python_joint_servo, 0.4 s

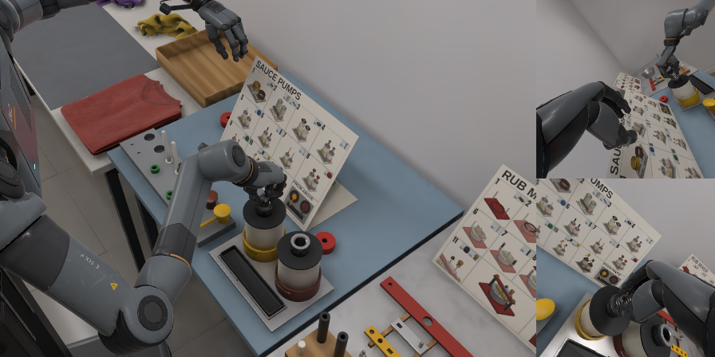R joints 29 37 -56 107 15 -67 54, 552 -51 1060, 0 0 -100, 97 26 0, 14, tips 16 29 124, 25 60 125, 6 60 125, -14 43 57. L joints 22 69 -15 92 118 -59 -57, 595 315 1204, 18 -32 -93, -46 81 -37, 34, tips 16 -21 124, 26 -72 125, 6 -72 125, -13 -40 66. Torso joints 898. Base. Camera 295 -784 1967, 23 63 -74, 94 -35 0
right.servo_j([0.511, 0.640, -0.973, 1.874, 0.269, -1.169, 0.935])
right.gripper.move(0.014)
right.move_thumb(0.016, 0.029, 0.124)
right.move_index(0.025, 0.060, 0.125)
right.move_middle(0.006, 0.060, 0.125)
right.move_ring(-0.014, 0.043, 0.057)
left.servo_j([0.387, 1.203, -0.263, 1.601, 2.063, -1.030, -1.002])
left.gripper.move(0.034)
left.move_thumb(0.016, -0.021, 0.124)
left.move_index(0.026, -0.072, 0.125)
left.move_middle(0.006, -0.072, 0.125)
left.move_ring(-0.013, -0.040, 0.066)
torso.move(0.898)
base.move(0.000, 0.000, 0.000)

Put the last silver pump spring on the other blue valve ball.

right.gripper.move(0.019)
right.move_thumb(0.016, 0.027, 0.124)
right.move_index(0.025, 0.062, 0.125)
right.move_middle(0.006, 0.063, 0.125)
right.move_ring(-0.013, 0.043, 0.057)
left.move_thumb(0.017, -0.021, 0.124)
